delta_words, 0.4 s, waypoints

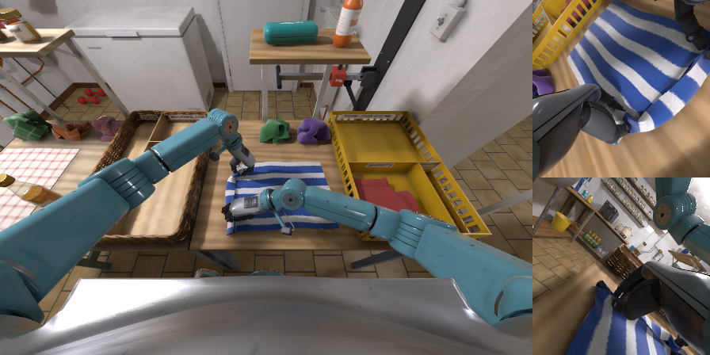R -99 555 198, -38 93 0, -93 -38 -1, 4, tips 16 42 121, 21 60 124, 4 62 124. L -108 557 383, -41 91 0, -91 -41 0, 5, tips 16 -40 122, 21 -58 124, 4 -62 124. Base. Head 0 57. Camera 581, 0 84 54, 100 0 0

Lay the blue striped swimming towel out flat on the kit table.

R right 5 up 3 tipleft 11 close 4t500501500i500498500m500498500 L right 5 up 3 tipleft 10 open 8t499507502i500495501m500498501 B500500500
